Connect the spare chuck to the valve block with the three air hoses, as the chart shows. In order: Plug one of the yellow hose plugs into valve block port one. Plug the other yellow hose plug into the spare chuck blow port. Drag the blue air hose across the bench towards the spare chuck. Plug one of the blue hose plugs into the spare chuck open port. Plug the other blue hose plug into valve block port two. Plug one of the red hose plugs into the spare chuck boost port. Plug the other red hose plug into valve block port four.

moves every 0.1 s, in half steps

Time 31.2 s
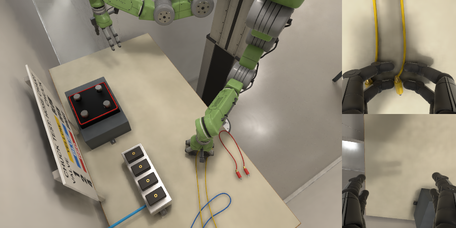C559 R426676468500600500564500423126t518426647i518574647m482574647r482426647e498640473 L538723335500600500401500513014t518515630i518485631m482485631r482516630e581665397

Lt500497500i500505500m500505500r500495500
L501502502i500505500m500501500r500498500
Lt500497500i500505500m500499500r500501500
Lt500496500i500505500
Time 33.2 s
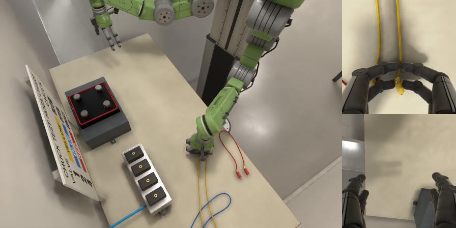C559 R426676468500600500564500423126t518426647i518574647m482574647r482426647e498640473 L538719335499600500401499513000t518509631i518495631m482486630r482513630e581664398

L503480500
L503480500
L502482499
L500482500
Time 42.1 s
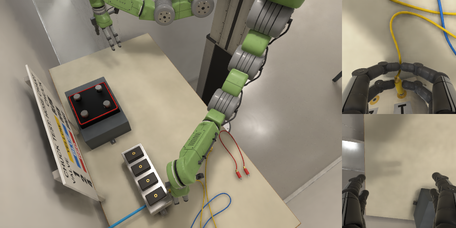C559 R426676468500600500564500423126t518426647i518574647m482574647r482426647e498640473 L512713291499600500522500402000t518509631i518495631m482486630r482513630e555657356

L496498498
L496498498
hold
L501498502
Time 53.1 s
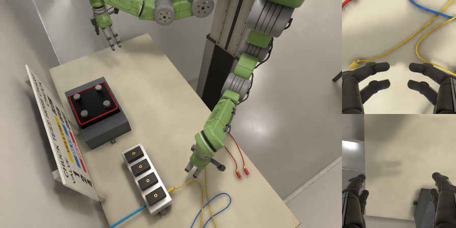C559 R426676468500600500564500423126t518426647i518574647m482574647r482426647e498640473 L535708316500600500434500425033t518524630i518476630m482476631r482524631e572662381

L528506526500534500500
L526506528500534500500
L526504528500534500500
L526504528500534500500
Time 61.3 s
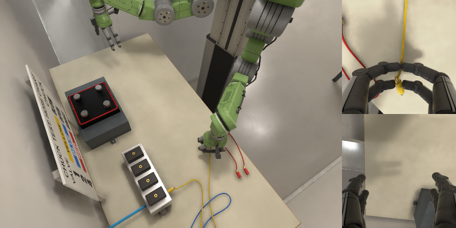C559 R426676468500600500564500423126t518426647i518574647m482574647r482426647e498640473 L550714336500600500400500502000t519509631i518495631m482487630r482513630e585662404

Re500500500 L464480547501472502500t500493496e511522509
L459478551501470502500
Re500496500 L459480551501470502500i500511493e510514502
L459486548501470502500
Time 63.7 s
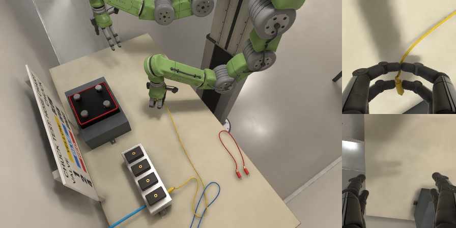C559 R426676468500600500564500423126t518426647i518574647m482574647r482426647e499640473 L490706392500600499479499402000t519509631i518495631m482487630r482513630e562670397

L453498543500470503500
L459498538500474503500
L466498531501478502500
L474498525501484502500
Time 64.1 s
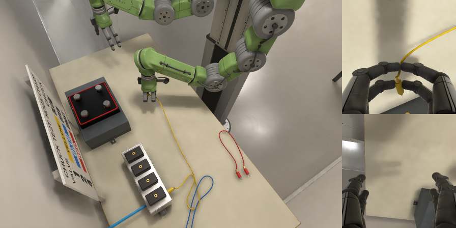C559 R426676468500600500564500423126t518426647i518574647m482574647r482426647e499640473 L480706400500600499499499400000t519509631i518495631m482487630r482513630e553670399

L483496517501488502500
L494496508
L500498503
hold
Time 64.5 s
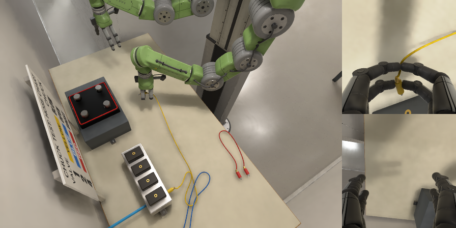C559 R426676468500600500564500423126t518426647i518574647m482574647r482426647e499640473 L477706402500600499504499400000t519509631i518495631m482487630r482513630e551669400

hold
L495498507500496500500
L486500515500492500500
L475502524500490500500
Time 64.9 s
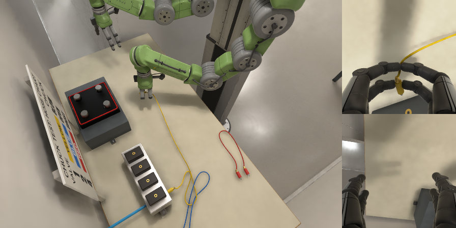C559 R426676468500600500564500423126t518426647i518574647m482574647r482426647e499640473 L476706404500600500507500400000t519509631i518495631m482487630r482513630e549669400

L469504529500486500500
L463502531501484502500
L463502531501486502500
L466504531500486503500
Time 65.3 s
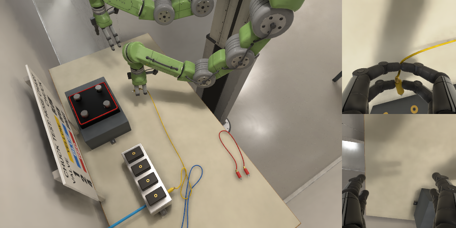C559 R426676468500600500564500423126t518426647i518574647m482574647r482426647e499640473 L468707410501600500517500402000t519509631i518495631m482487630r482513630e542666403

L466506531500486503500
L466506531501486502500
L466506531501488502500
L465506530501488502500
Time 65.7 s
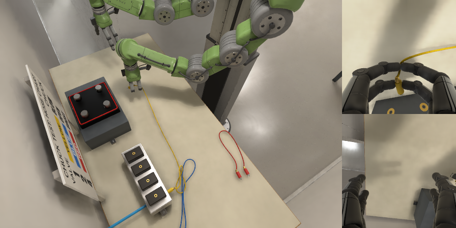C559 R426676468500600500564500423126t518426647i518574647m482574647r482426647e499640473 L460709417500600500527500404000t519509631i518495631m482487630r482513630e535663406

L463508524500488503500
L460508515500490503500
L458510507501492502500
L462508501501492502500
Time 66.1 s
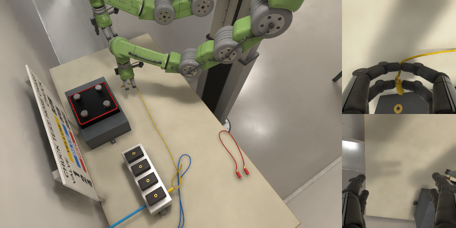C559 R426676468500600500564500423126t518426647i518574647m482574647r482426647e499640473 L450711421500600500535500406000t519509631i518495631m482487630r482513630e527657408

L469508500
L477506501500496503500
L484504500
L492500499
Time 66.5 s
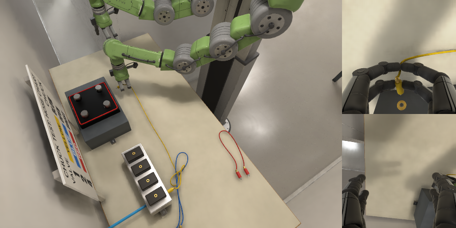C559 R426676468500600500564500423126t518426647i518574647m482574647r482426647e499640473 L444713421500600500538500408000t519509631i518496631m482487630r482513630e521652409

hold
hold
hold
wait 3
L499498498
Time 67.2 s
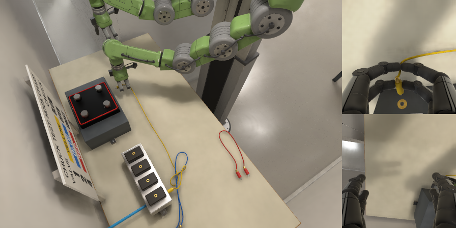C559 R426676468500600500564500423126t518426647i518574647m482574647r482426647e499640473 L444713421499600500538500408000t519509631i518496631m482487630r482513630e521652409

L495498497
L493496495
L493498495
L492498494
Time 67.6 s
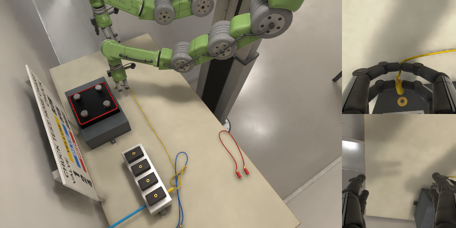C559 R426676468500600500564500423126t518426647i518574647m482574647r482426647e499640473 L442713420500600500538500408000t519509631i518496631m482487630r482513630e519650408

L492496494500500500500
L496498495
L496498495
L496498495
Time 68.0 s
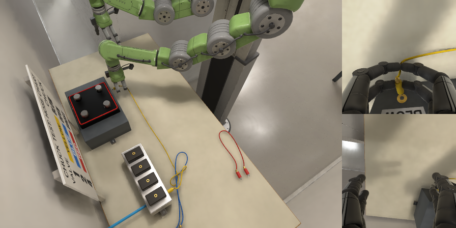C559 R426676468500600500564500423126t518426647i518574647m482574647r482426647e499640473 L440713419500600500538500408000t519509631i518496631m482487630r482513630e517648408

L496496495
L497498497
L497498497
L497498497
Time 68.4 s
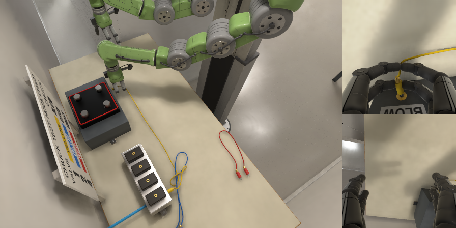C559 R426676468500600500564500423126t518426647i518574647m482574647r482426647e499640473 L438713418500600500538500408000t519509631i518496631m482487630r482513630e516646408

L500498497
L500498497
L499496498
L497496497
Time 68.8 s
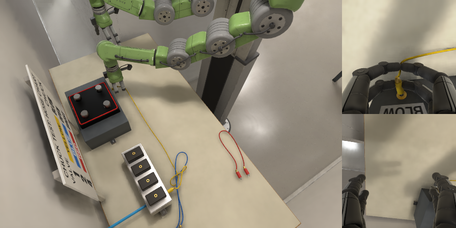C559 R426676468500600500564500423126t518426647i518574647m482574647r482426647e499640473 L438713418500600500538500408000t519509631i518496631m482487630r482512630e515645408

L497496497
L497496497
L503498500
hold
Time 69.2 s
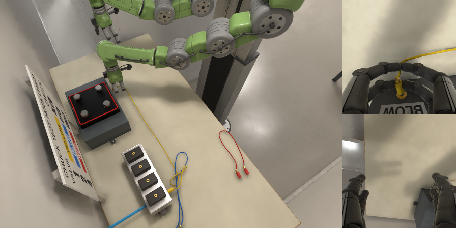C559 R426676468500600500564500423126t518426647i518574647m482574647r482426647e499640473 L438713418500600500538500408000t519509631i518496631m482487630r482512630e515645408

hold
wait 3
Li500510494m500509496r500492496
L502498499t500494496i500509494m500508496r500493496
L500498497500498500500t500494497i500509495r500493497
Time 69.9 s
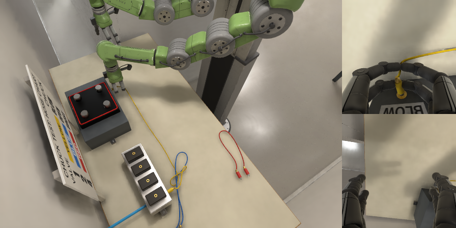C559 R426676468500600500564500423126t518426647i518574647m482574647r482426647e499640473 L438713418500600500538500408000t519509631i518495631m482487630r482513630e515645408

L502496496500496500500t500495497i500508495m500507497r500494497
L502496496500496500500
L500498494500494500500
L500498494500494500500
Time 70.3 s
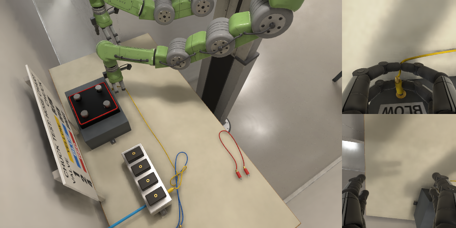C559 R426676468500600500564500423126t518426647i518574647m482574647r482426647e499640473 L438713418500600500541500409000t519510631i518495631m482487630r482512630e515645408

L500498494500494500500
L500498494500492500500m500507497r500495498
L502498493498492501500i500507496
hold
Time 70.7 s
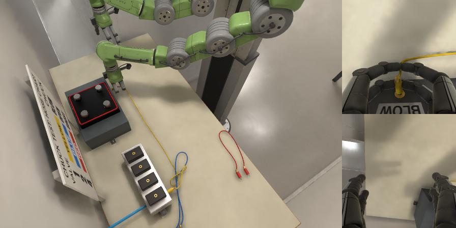C559 R426676468500600500564500423126t518426647i518574647m482574647r482426647e499640473 L438713417500600499545499411000t519510631i518495631m482487631r482512630e515645408

L502498496500498500500
hold
hold
L502498496i500508495m500508496r500495497
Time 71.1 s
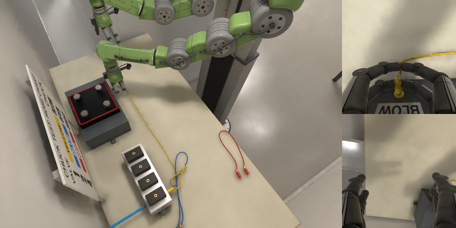C559 R426676468500600500564500423126t518426647i518574647m482574647r482426647e499640473 L438713417500600499545499411000t519510631i518495631m482487631r482511630e515645408

Lt500491494i500513491m500512493r500490494
Lt500489493i500517488m500516490r500486492
L502498493
Lt500489493m500516491
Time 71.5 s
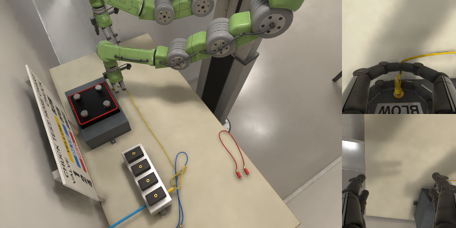C559 R426676468500600500564500423126t518426647i518574647m482574647r482426647e499640473 L438713417500600499545499411000t519509631i518496631m482487630r482510629e515645407

hold
hold
L499500496
hold
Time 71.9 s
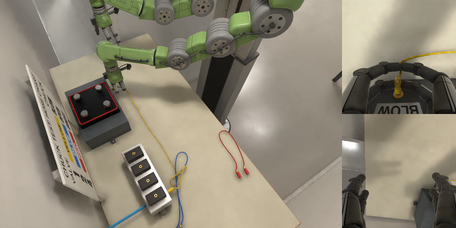C559 R426676468500600500564500423126t518426647i518574647m482574647r482426647e499640473 L438713417500600499545499411000t519509631i518496631m482487630r482510629e515645407

L498498494t500488493
hold
hold
L496498493i500517488m500517491
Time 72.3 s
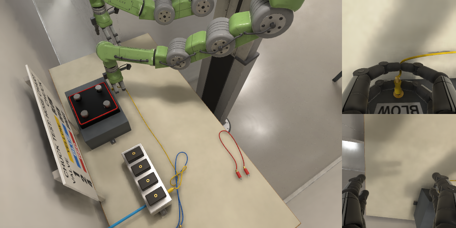C559 R426676468500600500564500423126t518426647i518574647m482574647r482426647e499640473 L438713417500600499545499411000t519509631i518496631m482487630r482510629e515645407

L496498493500498500500
hold
L495498491
hold
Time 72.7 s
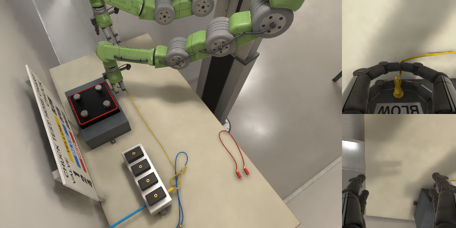C559 R426676468500600500564500423126t518426647i518574647m482574647r482426647e499640473 L437713417500600500546499411000t519509631i518496631m482487630r482510629e514644407

L495496491
L494496490
hold
L494496490
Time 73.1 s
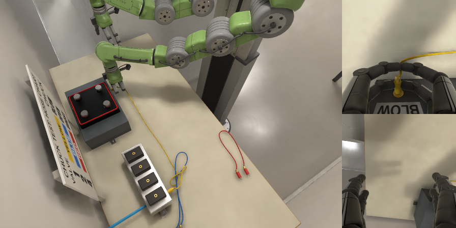C559 R426676468500600500564500423126t518426647i518574647m482574647r482426647e499640473 L437713417500600500546499411000t519509631i518496631m482487630r482510629e514643407

hold
L492496488
hold
hold
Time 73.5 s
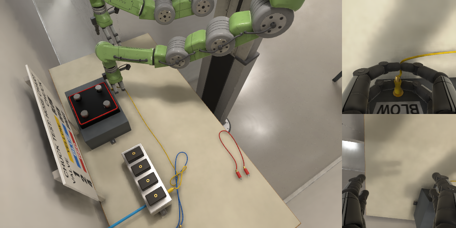C559 R426676468500600500564500423126t518426647i518574647m482574647r482426647e499640473 L437713417500600500546499411000t519509631i518496631m482487630r482510629e513643407

Lt500488492i500518487m500518490r500485492
Lt500486490i500521484m500521488r500483490
Lt500485490i500521483m500521487r500482489
hold
L492498488t500485489i500522483
L491498487
L490498488
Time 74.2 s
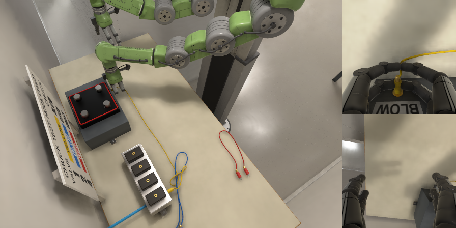C559 R426676468500600500564500423126t518426647i518574647m482574647r482426647e498640473 L437713416500600499546499411000t519509631i518496631m482487630r482510629e513643407

hold
L494496490
L494496490
L492496488
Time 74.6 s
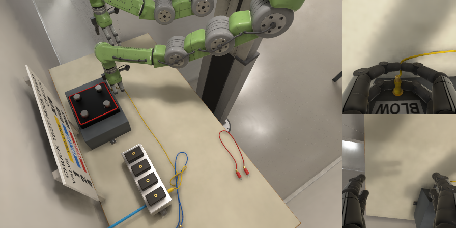C559 R426676468500600500564500423126t518426647i518574647m482574647r482426647e499640473 L436713416500600499546499411000t519509631i518496631m482487630r482510628e513642407

L491496489
L490496488
hold
L488496486
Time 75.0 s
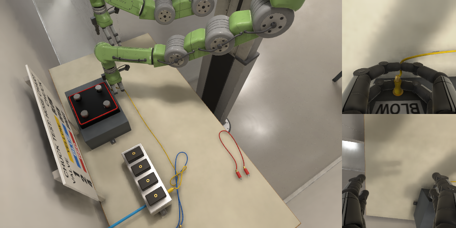C559 R426676468500600500564500423126t518426647i518574647m482574647r482426647e499640473 L436714416500600500546499411000t519509631i518496631m482487630r482510628e512641407

hold
hold
hold
L492494488
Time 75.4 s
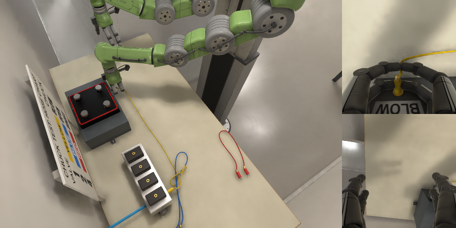C559 R427676468500600500564500423126t518426647i518574647m482574647r482426647e499640473 L436714416500600499546499411000t519509631i518496631m482487630r482510628e512641407

L494494490
L498496491
L499496493
L500496494
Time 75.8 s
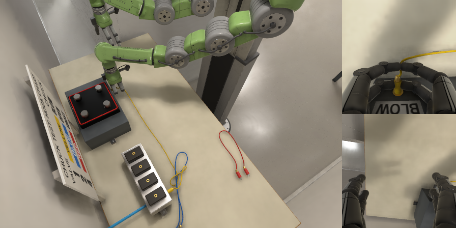C559 R426676468500600500564500423126t518426647i518574647m482574647r482426647e498640473 L436714416500600499546499411000t519509631i518496631m482487630r482510628e513643407

L505494496
hold
L504496499
hold
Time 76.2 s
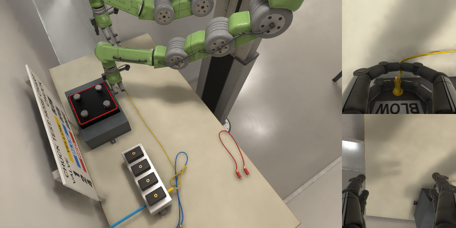C559 R426676468500600500564500423126t518426647i518574647m482574647r482426647e499640473 L436713416500600499546499411000t519509631i518496631m482487630r482510629e514644407

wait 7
L504498499
hold
hold
L507498499
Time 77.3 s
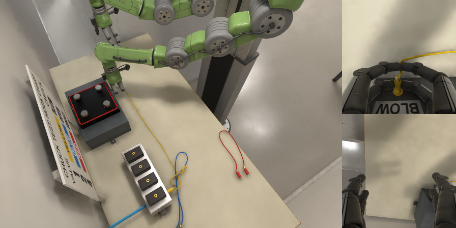C559 R426676468500600500564500423126t518426647i518574647m482574647r482426647e499640473 L436713416500600499546499411000t519509631i518496631m482487630r482510629e514643407

hold
L508496501
L510498499
hold
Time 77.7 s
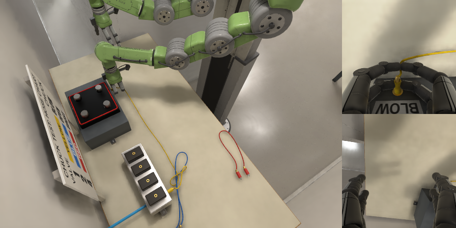C559 R426676468500600500564500423126t518426647i518574647m482574647r482426647e499640473 L437713416500600499546499411000t519509631i518496631m482487630r482510629e514644407

L508498501
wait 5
Lt499487490i500519485m500519488r500485490
L506500500t499498495i500504493m500508494r500496496
L504500502t500510500i500487499m500494500r500509501
